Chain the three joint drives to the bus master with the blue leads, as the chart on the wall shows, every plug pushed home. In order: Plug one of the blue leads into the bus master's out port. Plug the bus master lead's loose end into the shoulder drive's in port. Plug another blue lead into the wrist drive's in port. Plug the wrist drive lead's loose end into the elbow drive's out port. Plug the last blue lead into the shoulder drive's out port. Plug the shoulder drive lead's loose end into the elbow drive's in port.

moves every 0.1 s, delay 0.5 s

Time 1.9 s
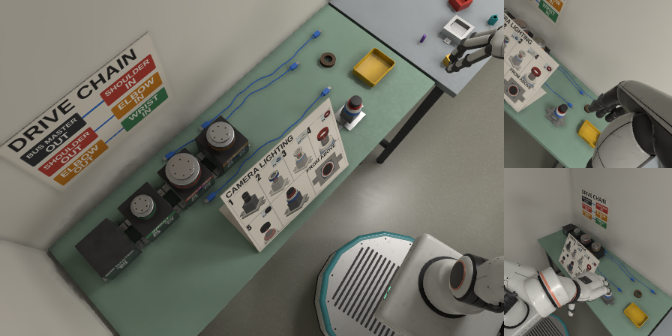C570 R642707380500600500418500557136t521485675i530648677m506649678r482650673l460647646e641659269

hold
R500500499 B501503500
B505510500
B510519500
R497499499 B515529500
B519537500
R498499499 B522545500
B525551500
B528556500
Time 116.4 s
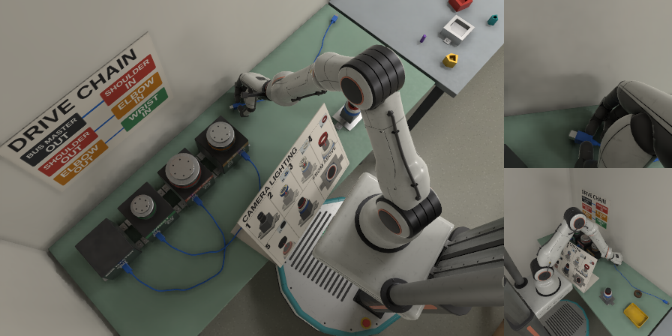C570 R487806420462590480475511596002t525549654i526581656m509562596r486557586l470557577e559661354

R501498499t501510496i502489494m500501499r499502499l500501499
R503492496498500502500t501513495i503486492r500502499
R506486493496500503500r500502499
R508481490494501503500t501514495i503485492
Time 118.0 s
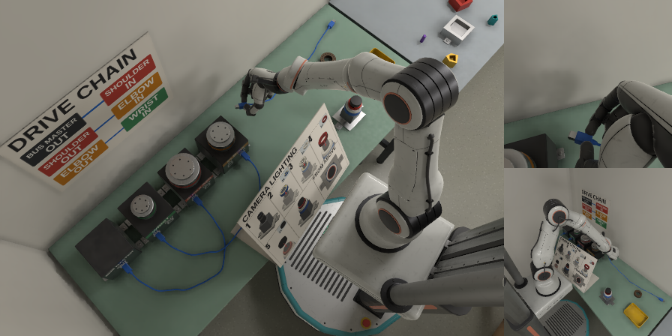C570 R493780404457584467481527594002t524549654i526582657m509564589r486561580l469559572e574645333

R499480469496509494500
R498481465496510494500
R496483461496512493500
R493489459497513493500
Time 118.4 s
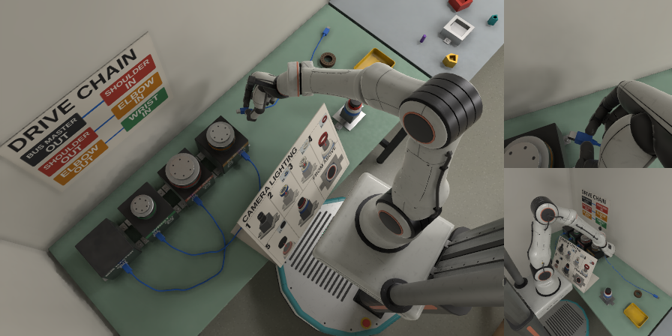C570 R494773395459585467490532594002t524549654i526582657m509564589r486561580l469559572e579642323

R489497459500513493500
R485507460502513492500
R481513459505513492500
R478517457507514492500
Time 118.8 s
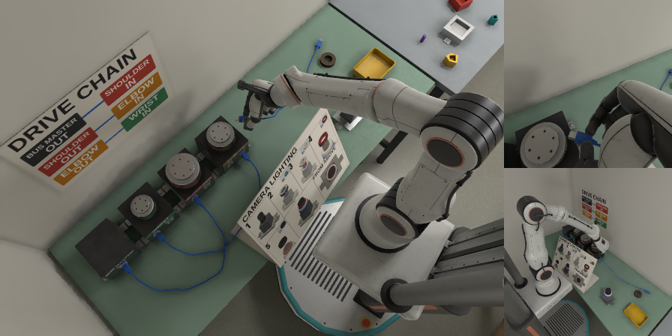C570 R494765381460586469507537593002t524549654i526582657m509564589r486561580l469559572e586640313

R477522454508516492500
R478528455509517494500
R481533459510516498500
R484536462511516501500t502513495i503484491
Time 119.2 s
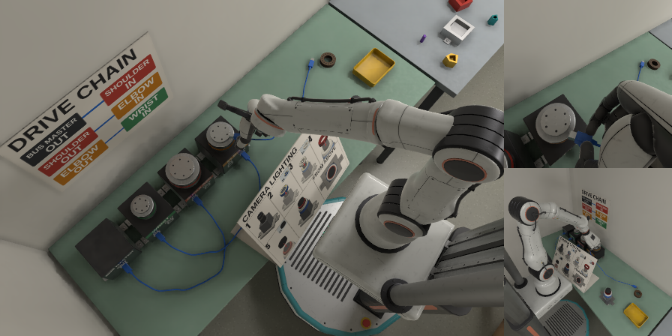C570 R488765365464591479531533589002t524549654i526582657m509564589r486561580l469559572e583640311

R487538466513514503500
R490539472512512504500
R493536481508508503500
R496529492504503502500
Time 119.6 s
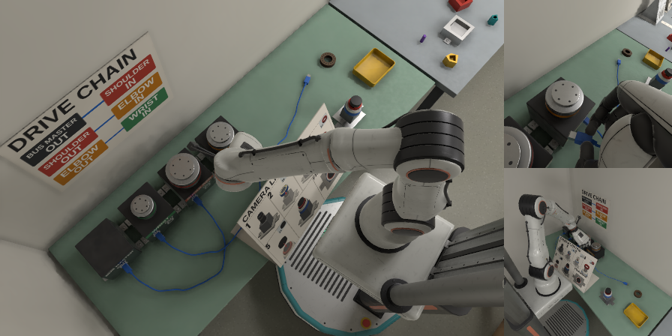C570 R479775348470596501555516582002t524549654i526582657m509564589r486561580l469559572e561645309

R497522500
R497515502
R497509503
R498506502499500500500
